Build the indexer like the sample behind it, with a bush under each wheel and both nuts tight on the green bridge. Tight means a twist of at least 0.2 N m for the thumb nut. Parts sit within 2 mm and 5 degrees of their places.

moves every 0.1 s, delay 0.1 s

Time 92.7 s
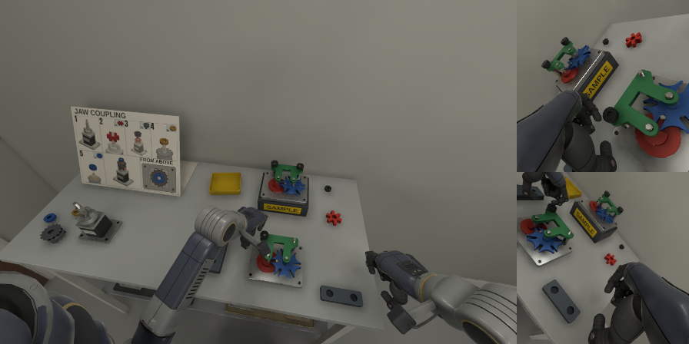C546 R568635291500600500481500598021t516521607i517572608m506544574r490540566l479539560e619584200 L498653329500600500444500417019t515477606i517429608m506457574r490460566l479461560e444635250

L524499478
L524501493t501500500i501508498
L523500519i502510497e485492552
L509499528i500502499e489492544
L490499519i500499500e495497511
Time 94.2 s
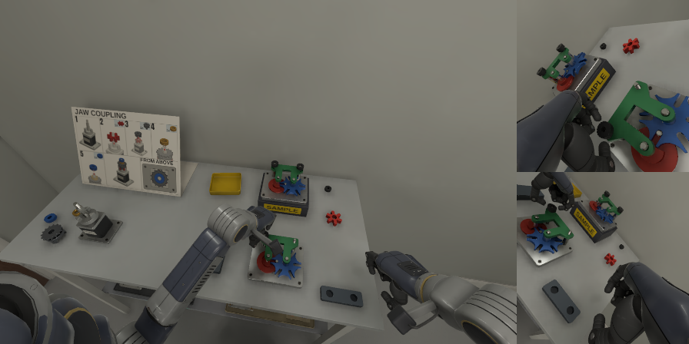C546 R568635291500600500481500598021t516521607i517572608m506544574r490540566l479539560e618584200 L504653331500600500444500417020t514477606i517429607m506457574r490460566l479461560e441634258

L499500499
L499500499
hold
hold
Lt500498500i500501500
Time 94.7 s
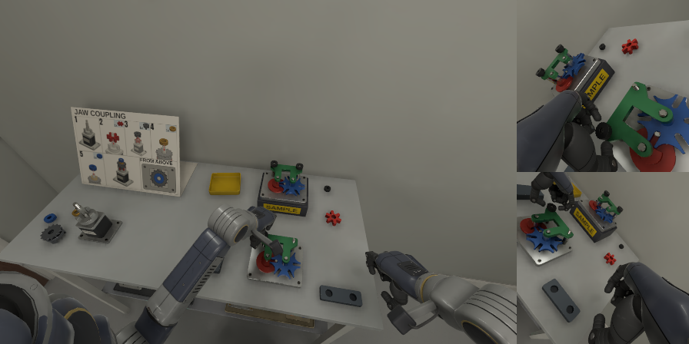C546 R568635291500600500481500598021t516521607i517572608m506544574r490540566l479539560e618584200 L504653331500600500444499417020t517478606i517429607m506457574r490460566l479461560e441634258

Lt501490500i501510500
Lt500488500i501512500
Lt500490500i501511500
L499500500t500498499i501503498l500500499
Lt500494495i502510493m500500497r500500498l500500498
Lt502486491i504517489r500500497l501500497
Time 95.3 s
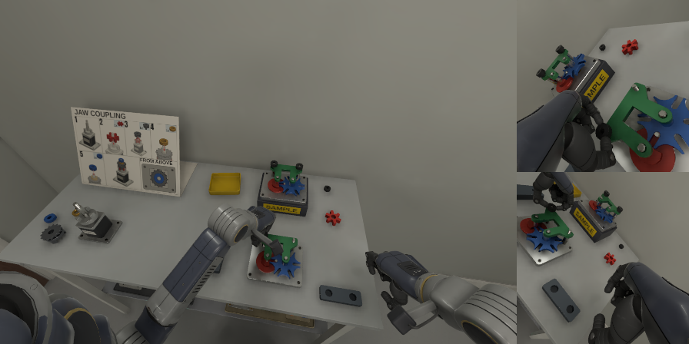C546 R568635291500600500481500598021t516521607i517572608m506544574r490540566l479539560e618584200 L504653331500600500444500417011t517471608i517435609m506457574r490460566l479461560e441634258

Lt502483491i504518489m500500497r500500497
Lt501480490i503521489m500500497r500500497l501500497
Lt501480490m500500497r500500497
Lm500500497r500500497l500500497
L499500499m500500497r500500497
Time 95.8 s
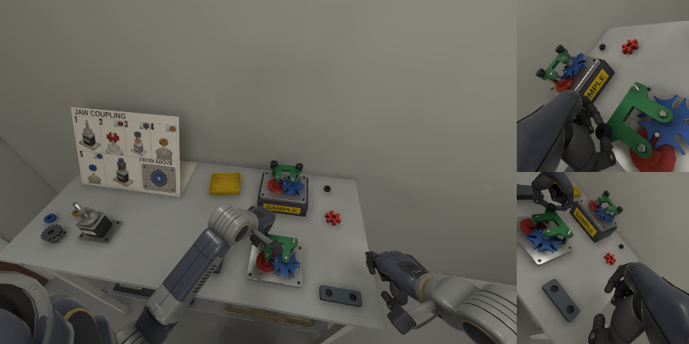C546 R568635291500600500481500598021t516521607i517572608m506544574r490540566l479539560e618584200 L504653331500600500444500417011t517472607i518436608m506456569r490460561l479461556e441634258

L499500499500501499500
L499500499501507499500m500500497r500499498l500499498
L498500500501514500500
L498500500500517500500
L498500501500517500500i504521487m500499498r500499498l500499499
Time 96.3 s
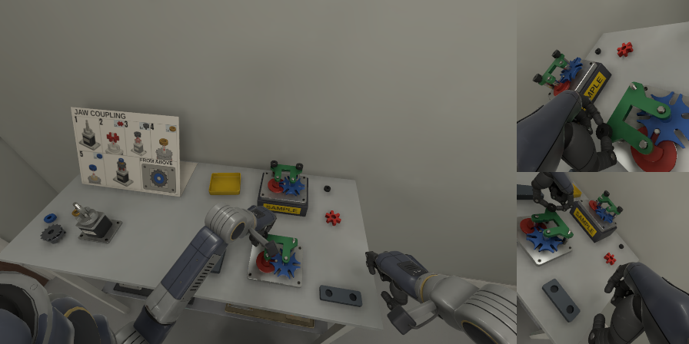C546 R568635291500600500481500598021t516521607i517572608m506544574r490540566l479539560e618584200 L504653331500600500436500424011t519472607i517436608m506456565r490459558l479460552e440634258

L499500500500517500500
L499500500500518500500
L499500500500518500500t497479489r499498499l500499499
L500500500500517499500e489494516
L499500499500510499500
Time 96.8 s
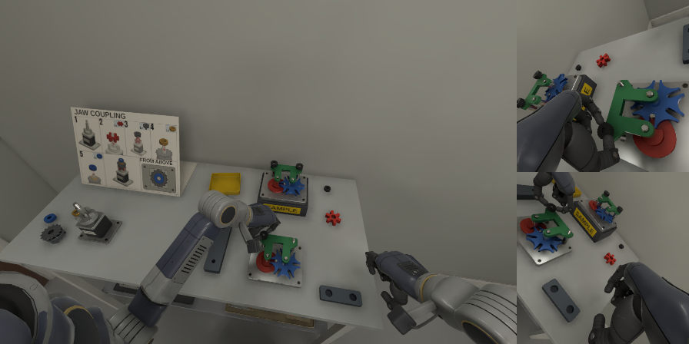C546 R568635291500600500481500598021t516521607i517572608m506544574r490540566l479539560e618584200 L504653332500600500415500448011t522472607i519437609m506455563r490458556l478459551e436631265

L499500499
L499500499500501500500
hold
L499500500500502500500
L499500500500508500500
L500500500500514500500
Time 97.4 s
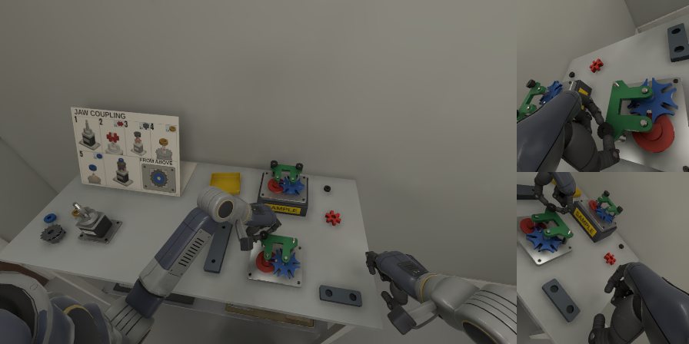C546 R568635291500600500481500598021t516521607i517572608m506544574r490540566l479539560e618584200 L504653332500600500410500456011t523472607i519437609m506455563r490457556l478459551e434630268

L500500500500516500500
L500500500500515499500t494480489
L499500500501510499500
L499500500
hold
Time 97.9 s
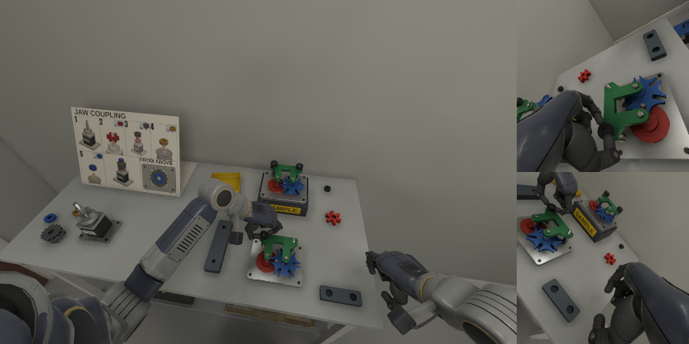C546 R568635291500600500481500598021t516521607i517572608m506544574r490540566l479539560e618584200 L505653332500600500402500478011t523472607i519437609m506455563r490457556l478459551e431628274

L499500500500501500500
hold
Lt495484492i502516490
Lt498494498i501506498
Lt500501500i500499500
Lt500503500i500498500
